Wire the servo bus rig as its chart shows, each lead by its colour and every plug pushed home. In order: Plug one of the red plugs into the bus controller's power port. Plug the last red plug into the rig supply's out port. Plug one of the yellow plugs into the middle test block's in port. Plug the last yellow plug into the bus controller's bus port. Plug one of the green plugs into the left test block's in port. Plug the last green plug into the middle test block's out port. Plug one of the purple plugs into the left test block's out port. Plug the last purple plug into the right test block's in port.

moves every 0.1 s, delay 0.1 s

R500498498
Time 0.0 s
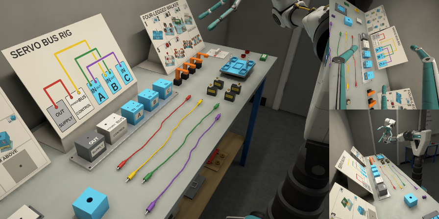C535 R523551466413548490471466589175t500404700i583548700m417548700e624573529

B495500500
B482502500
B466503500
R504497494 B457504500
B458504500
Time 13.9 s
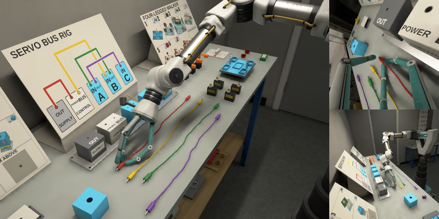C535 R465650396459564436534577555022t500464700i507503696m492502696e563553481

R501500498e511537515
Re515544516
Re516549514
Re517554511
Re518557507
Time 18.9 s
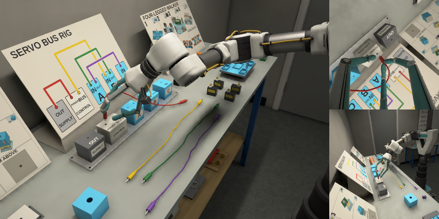C535 R449619422431572508429431511022t500464700i507503696m492502696e566590476

hold
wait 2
R501500498
R501502497
R501503497
R501504497
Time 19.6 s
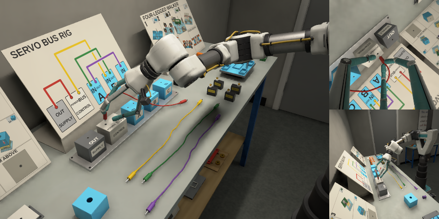C535 R449620422431572508429431511022t500464700i507503696m492502696e566590476

R501504498
R501504498
R500504498
R500504498
R501504498
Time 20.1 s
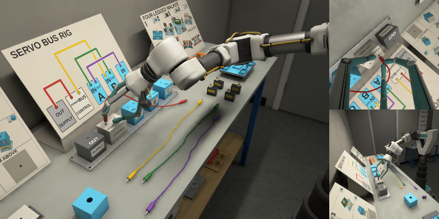C535 R449622421431572508429431511022t500464700i507503696m492502696e566591476

R501503498
R501503499
hold
R500502499
hold
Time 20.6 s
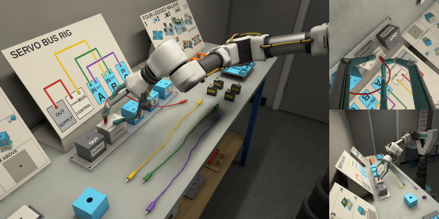C535 R449623421431572508429431511022t500464700i507504696m492503696e567592476

hold
Rt500514500
hold
Rt500514499
hold
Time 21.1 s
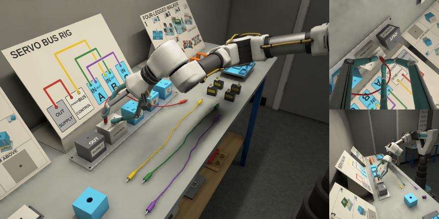C535 R449624421431572508429431511015t500476700i507504696m492503696e567592476

Rt500504500
hold
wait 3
R499500498501500499500
R499500497500500497500
R498501496500500496500
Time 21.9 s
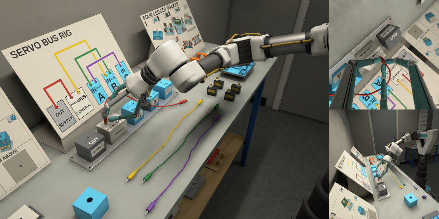C535 R449624421431572508429431511010t500482700i507504696m492503696e566592475

R499502496500500495500
R500504496
R502507497
R503510497
R503511498
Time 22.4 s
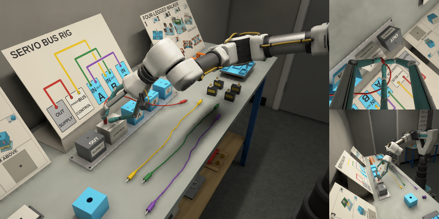C535 R449625420434575508426434511011t500482700i507505696m492505696e565591474

R503513498
R503513498
R502512499i492494497m508494497
Rm508493497
R499505500
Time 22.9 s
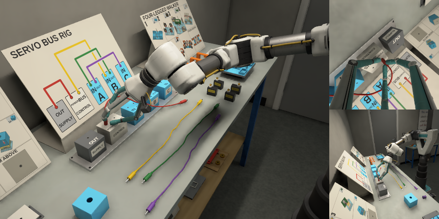C535 R450626420434575508426433511013t500482700i507508696m492508696e566593474

R497501500
R496498500
R496497499
R497498499
hold
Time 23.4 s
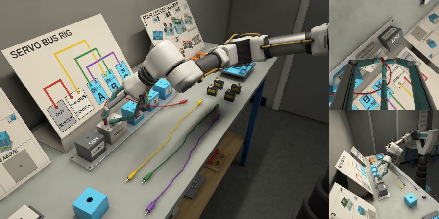C535 R449626421435575508426434511011t500482700i507504696m492504696e565592474

hold
hold
Rt500498500i511507504m490507504
R501499498t500496500i515509505m486510505
R504495498i516510505m485511505
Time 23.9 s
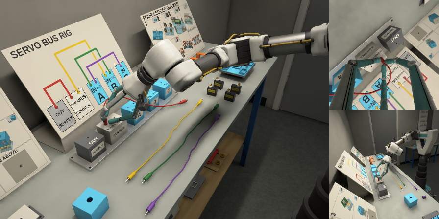C535 R448626421435575508425434511017t500481700i511507698m488506698e565592473

R509488497i505503501m493505501e502494506
R515479497i498499499e502491508
R522474497m501499499e504489512
R535473498501499498500
R548475502502499496500m502498500
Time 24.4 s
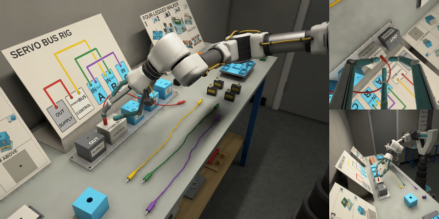C535 R452621420435575508426434511033t500479700i520511700m478513700e565589476

R556480512504498491500
R558486525505497486500m502498500
R556491536506495483500e521481532
R554496543506495481500
R551499548506495482500
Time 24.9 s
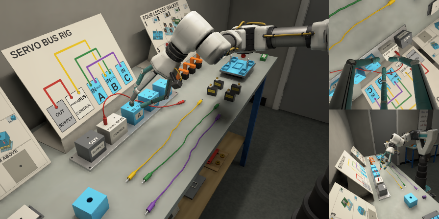C535 R476614428446583510417445504031t500478700i519511699m481511700e572585486

R550502550506495482500
R547504551505495483500e535478534
R546507552505495482500e537473535
R545511553504494482500e539477532
R543515554504494482500e538485527
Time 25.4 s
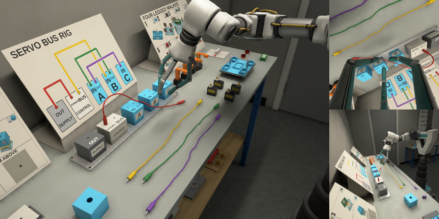C535 R497617449466593513406466494031t500478700i519511699m481511700e585577500

R540520553503494483500
R536526551503495484500
R531534545502496487500
R525538537
R516534525501499496500
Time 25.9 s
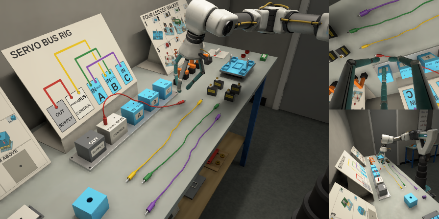C535 R514628470485598515402487486031t500478700i519511699m481511700e600575509

R509525514
R504515505
hold
hold
hold
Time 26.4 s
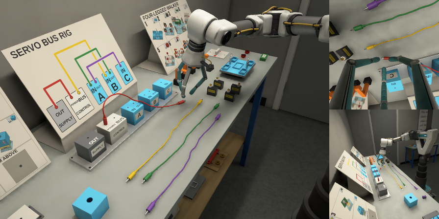C535 R517637475488598515402490485031t500478700i519511699m481511700e606578511

hold
R498501498500501500500t500503500i498499500m504498500
R496504498500502500500t500509500i493496500m508496500
R494506498500503500500t500511500i490494500m505497500
R493508498500504500500t500509497i489493496m512493495
R493508498500504500500t500501500i499499500m503499500
